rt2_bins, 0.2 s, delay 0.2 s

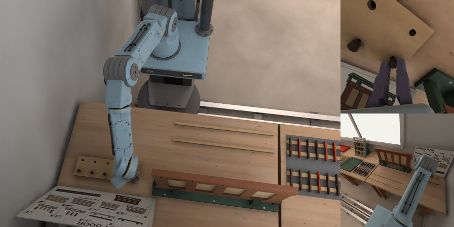R 687 -39 41, -1 0 -100, -71 70 1, 11. Base. Camera 940 180 1287, -40 -8 -91, -14 99 -2

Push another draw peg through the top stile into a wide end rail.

0 128 127 144 128 128 128 254 128 128 128
